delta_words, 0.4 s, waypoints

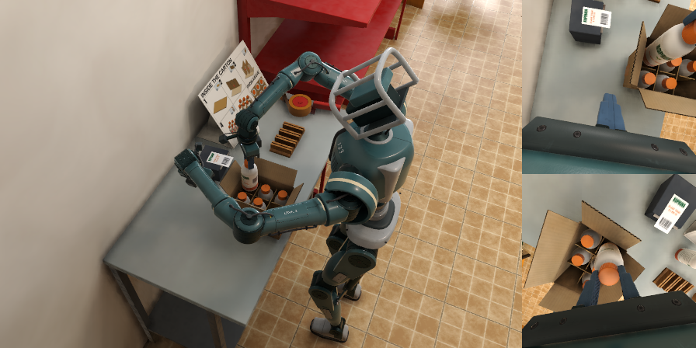R -59 1298 1104, 0 100 0, -35 0 94, 32. L -218 1315 1025, 14 94 31, 91 0 -42, 0. Base. Camera 2432, -1 78 63, 100 1 0

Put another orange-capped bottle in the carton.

R down 10 close 21 L right 0 B500500500
